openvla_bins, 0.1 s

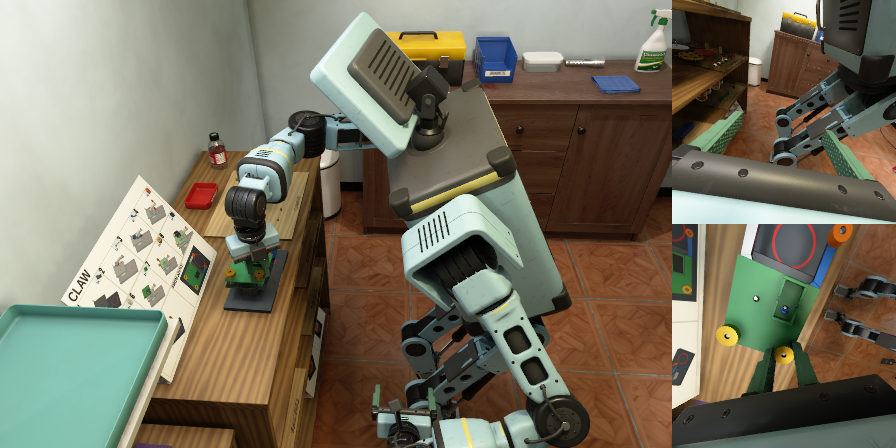R -183 118 1261, 4 77 63, 90 -31 32, 25. L 158 391 1227, 12 -40 91, 99 3 -12, 110. Base. Camera 1839, -4 -77 -63

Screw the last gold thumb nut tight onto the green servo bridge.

128 128 129 129 158 153 28 128 128 128 128 128 128 255 128 128 128
